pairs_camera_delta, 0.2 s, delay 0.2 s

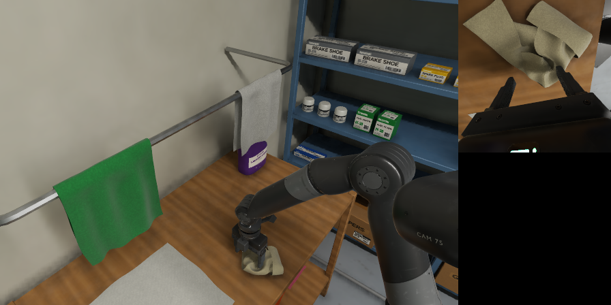R 67 350 1032, 2 81 58, 76 37 -54, 85. Camera 1760, -2 -81 -59

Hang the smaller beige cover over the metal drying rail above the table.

position x=+24 y=-78 z=-19 rotation rx=+0.0 ry=+0.0 rz=+0.0
